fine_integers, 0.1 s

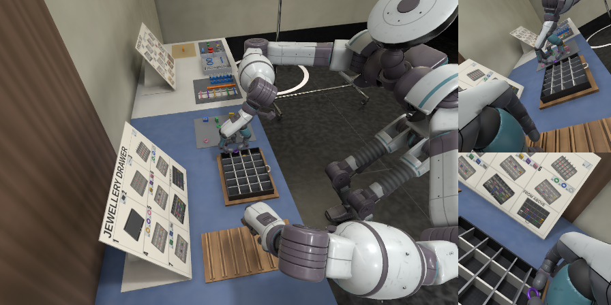R 763 -21 43, 0 4 -100, 100 -4 0, 5, tips 24 38 134, 27 73 135, 9 54 84. L 816 372 91, 5 -20 -98, -25 95 -20, 1, tips 22 -43 153, 24 -74 155, 9 -55 92. Base. Camera 966 719 742, -17 -71 -68, -96 28 -5
76292,-2082,4338,-22483,-21590,-401,477,2415,3844,13352,2713,7276,13534,894,5447,8411,81649,37217,9104,-3939,30750,-3176,111,2154,-4270,15260,2389,-7372,15475,889,-5470,9239,0,0,0

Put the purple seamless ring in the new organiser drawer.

74569,2970,4167,-22457,-21538,-534,0,2411,4223,13270,2772,6989,13379,893,5445,8356,81644,37214,9140,-3939,30741,-3187,171,2213,-4287,15265,2371,-7373,15471,890,-5471,9252,2,5,-1
